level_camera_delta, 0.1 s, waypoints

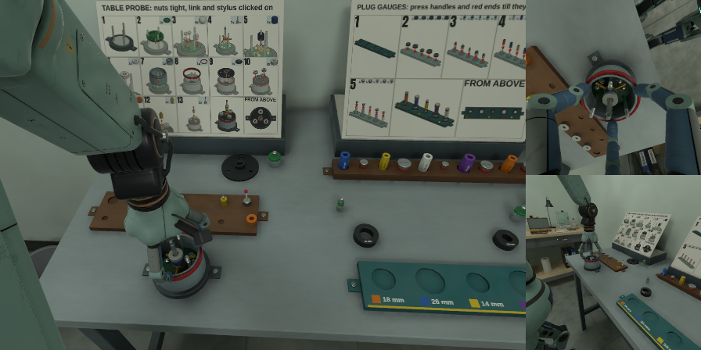R -169 509 308, 0 100 0, -88 0 -48, 74, tips 0 -47 146, 37 21 146, -41 21 146. Base. Camera 1467, -2 72 69, 100 2 0

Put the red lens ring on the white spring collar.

R500501500500500500502t500498500i502501501m498501500 B500500500
